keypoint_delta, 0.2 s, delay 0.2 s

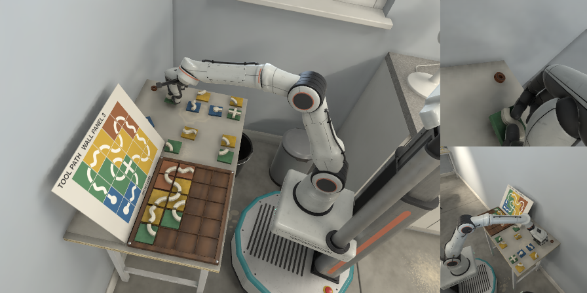R -107 907 1005, -2 100 6, -38 -6 92, 0, tips 25 51 154, 27 80 156, 9 62 97, -14 57 86, -30 57 78. Base. Camera 930, 9 77 63, 99 -11 0

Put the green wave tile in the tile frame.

R521465458502501495498500503t501507497i501495497m500501493r500501495l500501496 B500500500
